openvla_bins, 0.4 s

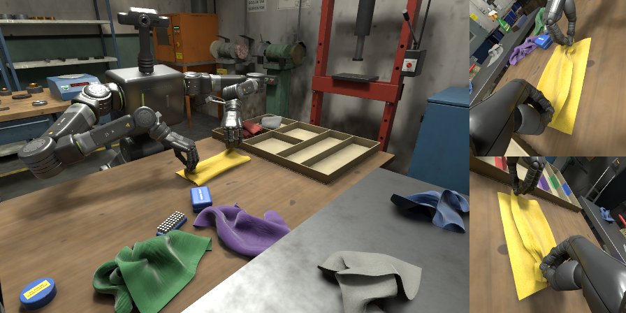R -166 34 968, 10 90 42, 99 -12 2, 0, tips 17 51 120, 23 56 126, 3 56 126, -13 50 122, -27 52 110. L -24 -46 1121, 1 94 34, 4 -34 94, 0, tips 15 -51 120, 19 -56 125, 4 -54 124, -13 -51 122, -28 -53 109. Base. Camera 1272, -2 -91 -42

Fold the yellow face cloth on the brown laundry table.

123 136 135 128 128 134 0 128 128 128 128 128 128 128 128 128 128 128 128 128 128 128 123 139 139 134 126 126 0 128 128 128 128 128 128 128 128 128 128 128 128 128 128 128 128 128 128
